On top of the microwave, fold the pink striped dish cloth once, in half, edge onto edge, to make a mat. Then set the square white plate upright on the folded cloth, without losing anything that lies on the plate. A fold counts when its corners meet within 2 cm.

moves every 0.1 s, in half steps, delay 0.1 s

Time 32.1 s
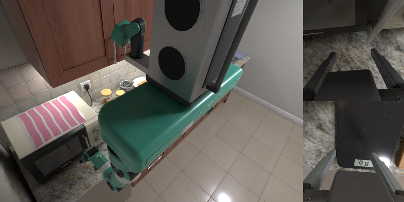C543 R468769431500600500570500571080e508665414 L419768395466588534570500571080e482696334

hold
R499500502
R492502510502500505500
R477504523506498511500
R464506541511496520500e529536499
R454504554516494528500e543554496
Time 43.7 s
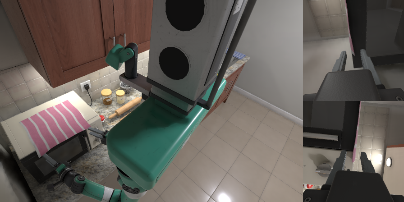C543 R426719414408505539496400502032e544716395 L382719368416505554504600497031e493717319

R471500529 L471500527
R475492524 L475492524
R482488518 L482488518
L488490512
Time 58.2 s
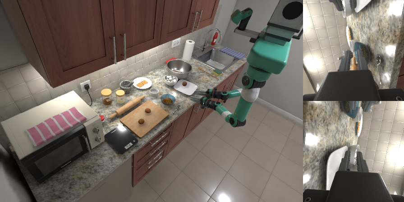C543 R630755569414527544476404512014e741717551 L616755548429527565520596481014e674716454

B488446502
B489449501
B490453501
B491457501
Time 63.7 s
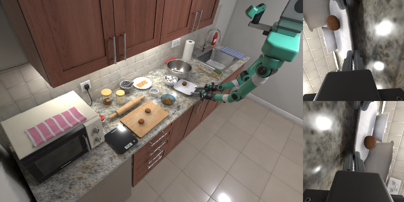C543 R640780611418540541465408518004e735714581 L626780590432539562530592474004e692715514

hold
L500496500
L500496500498502504500
hold
R500498500
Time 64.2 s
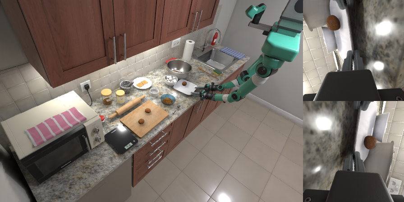C543 R640780611418540541465408518004e735714581 L626780590432540562530592474003e692715514

hold
hold
hold
hold
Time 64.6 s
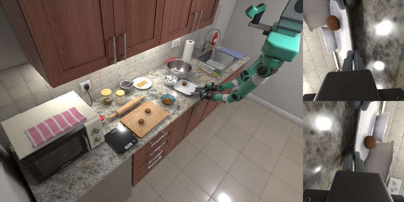C543 R640780611418540541465408519004e734713581 L626780590432540562530592474003e692715514

hold
R500496500
R500494500 L500496500
hold
L500496500
hold
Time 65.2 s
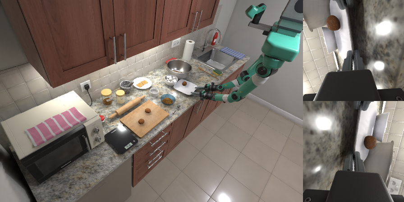C543 R640780611418540541465408519004e735714581 L626780590432540562530592474003e692715513

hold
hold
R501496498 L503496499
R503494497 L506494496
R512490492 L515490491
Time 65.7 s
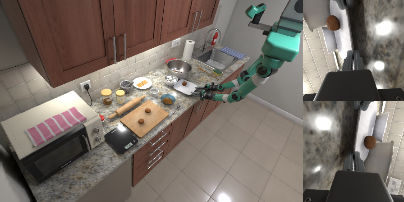C543 R640780611418540541465408518004e735714581 L626780590432540562530592474003e692715513

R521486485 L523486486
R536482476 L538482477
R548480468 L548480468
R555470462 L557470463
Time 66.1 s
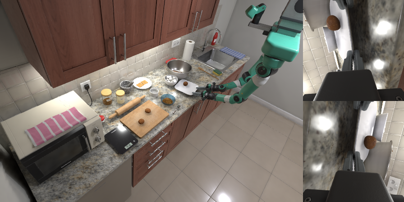C543 R643779608418540541465408518004e740715580 L629779588432540561530592474004e695716509

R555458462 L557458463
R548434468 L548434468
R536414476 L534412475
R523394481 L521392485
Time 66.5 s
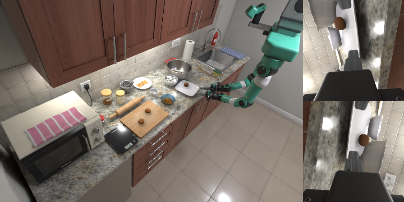C543 R651772603418539541465408518000e753717579 L637772582432539562529592474000e702718498

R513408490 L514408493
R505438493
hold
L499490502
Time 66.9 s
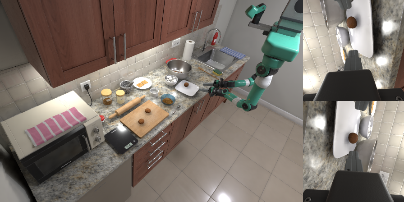C543 R654759601418539541465408518000e763718579 L640759581432539562529592473000e706717489

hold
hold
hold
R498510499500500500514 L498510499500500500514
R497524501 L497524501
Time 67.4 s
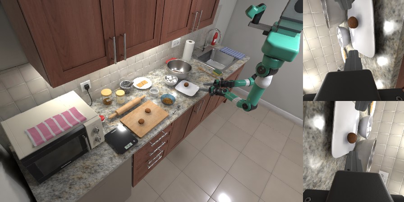C543 R654758601418539541465408517000e763718579 L639758581432539562529592473000e706717489

R496548500500502500500 L493548501500502500500
R493568501 L490568502
R490584502 L488584504
R488588502500502500500 L488590502500502500500
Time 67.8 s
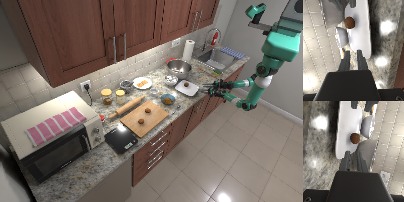C543 R653765602418539542465408518014e759718579 L638765581432539562528592474014e704718493

R492578503 L492578503
R494558500 L495560502501504498500
R496536498 L499538502
L500520500
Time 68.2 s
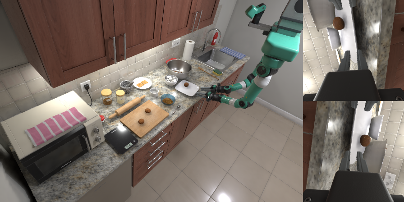C543 R651776602418538543466408517014e752717578 L637776581432538563528592473014e702718498

hold
hold
hold
hold
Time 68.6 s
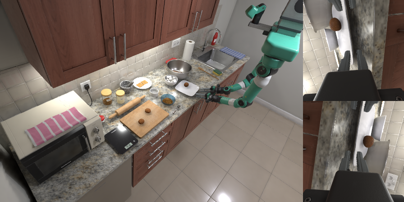C543 R651778602418539543465408518014e750717578 L637778581433539564528592473014e701718499

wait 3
R500502500 L499502502
hold
hold
R500500500
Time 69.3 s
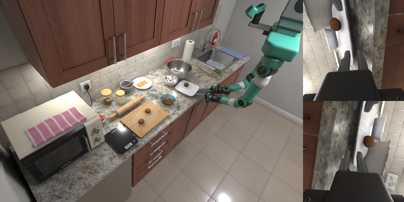C543 R651778602418539543465408518014e750717578 L637778582433539564528592473014e701718499

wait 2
R496502505 L495502502
R490502509500502500500 L489504506
R479504515 L479506513
R473506519 L471506518498502499500
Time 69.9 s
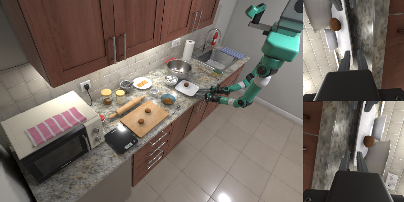C543 R651778602418539543466408518014e748717578 L636779582433539564528592473014e700717501

R470508520 L467506521
R471506523 L470504520
R475506518 L475504518500500500500
R479504515 L481504514
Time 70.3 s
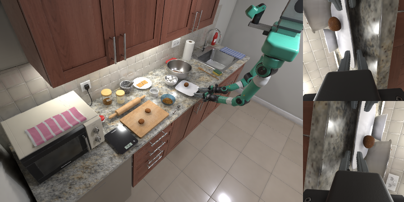C543 R647779605419539543466408518014e744716578 L632779585434539564528592473014e698717504

R485504509 L485504509
L491504505
hold
hold
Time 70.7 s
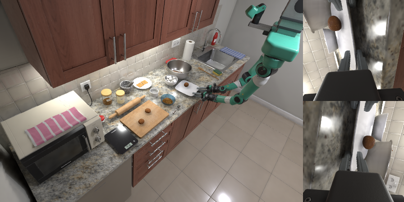C543 R644780607419539543466408518014e740715579 L629780587434539564528592473014e696716508

hold
hold
R499502502500502500486 L499502502500500500487
hold
hold
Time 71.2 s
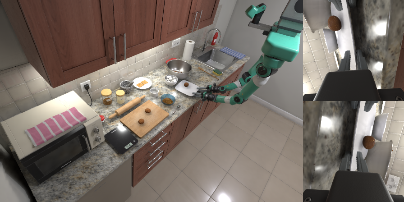C543 R644780607419539543466408518014e739715579 L629780587434539564528592473013e695716508

hold
hold
R498496499
hold
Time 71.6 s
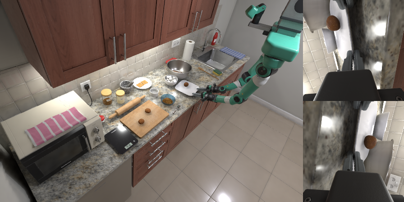C543 R644781607419539544466408519004e739715579 L629781587434540564529592473004e695716508

R498496499502498501500 L500496500
hold
hold
hold
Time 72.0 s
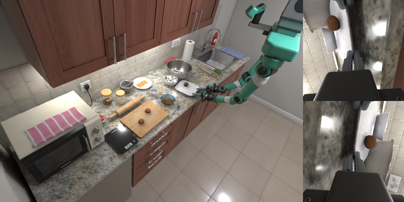C543 R644781607419540544465408519004e739715579 L629781587434540564529592473004e695716508

hold
hold
R500496500
R500494500 L502494501
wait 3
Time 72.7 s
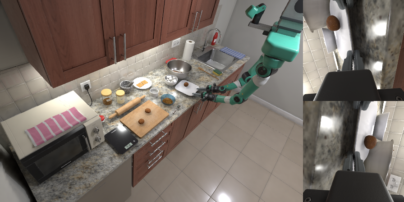C543 R644780607419540543465408519004e739715579 L629780587434540564529592473004e695716508

hold
R500494500 L502496501
R501492498 L503494499
R504490495 L505490498
R508486492 L509486495
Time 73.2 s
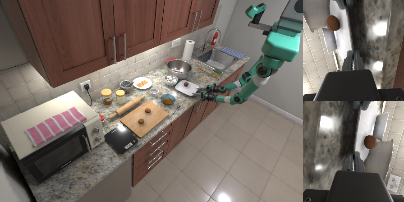C543 R644780607419540543465408519004e740715579 L629780587434540564529592473004e695716508

R511484489 L514484493
R516482487 L517482490
R519482484 L522482488
R519482484 L523482486
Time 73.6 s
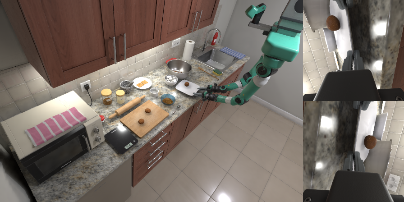C543 R645779606419540544465408519004e743716579 L631779585434540564529592473004e697717505

R519484486 L520484489
R513488490 L515488491
hold
R502494496
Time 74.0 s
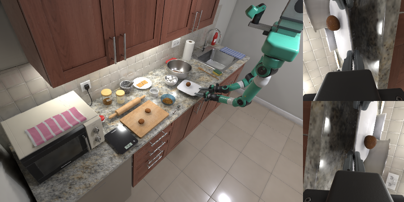C543 R649777604419540544465408519004e748717578 L634777583434540564529592473004e700717501

hold
hold
hold
R501494498 L503492499
R503490497 L505490498
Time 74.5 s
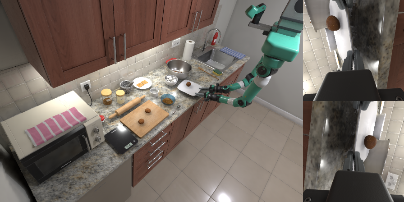C543 R649776603419540544465408519004e749717578 L634776583434540564529592473004e701718500

R508482492 L509482495
R513474490 L514474493
R516462487 L515460489
R517448485 L518448488
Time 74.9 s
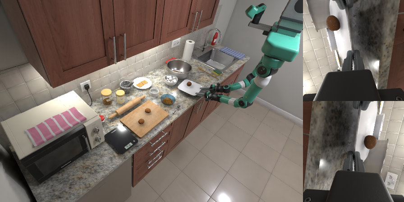C543 R650774603419540544465408519004e751717578 L635774582434540564529592473004e702718498

R516432487 L517432490
R514420488 L515418491
R508406492 L509406495
R502400496 L503400499
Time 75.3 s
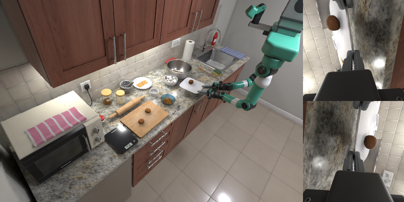C543 R653765601420540544465408520004e758718579 L638765580434540563530592473004e705717492

R490398504 L491398507500504504500
R476400512503502503500 L477402514500506504500
R457406521 L457406526
R439412531503504503500 L439412538500508504500
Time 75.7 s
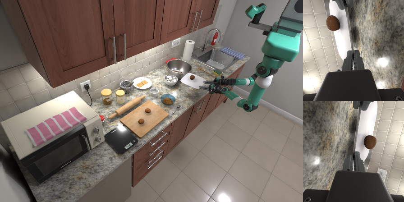C543 R652750601420541544465409520004e762718579 L637750581434540564530591472004e707717488

R425420540503506503500 L423418546501508503500
R414424547504506502500 L409424553501510503500
R406426550504508502500 L403426557501510503500
R403426551504508502500 L398428558500510504500
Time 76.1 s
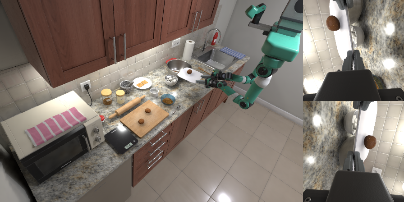C543 R641739607421540547466408521004e753717578 L626739587437541566529591471004e703718496

R403428551501508503500 L398428558500510504500
R403428551501508503500 L398428558500510504500
R403428551501506503500 L400430558500508504500
R403430551504506502500 L400430558500508504500
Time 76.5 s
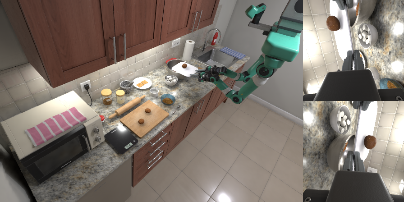C543 R627729615424541551467409523004e736714579 L611729596440540569527592470004e691716508

R406430550504506502500 L403432557501508503500
R406430550504506502500 L403432557501508503500
R406430550504508502500 L404432555501508503500
R406432550501506503500 L404432555500508504500
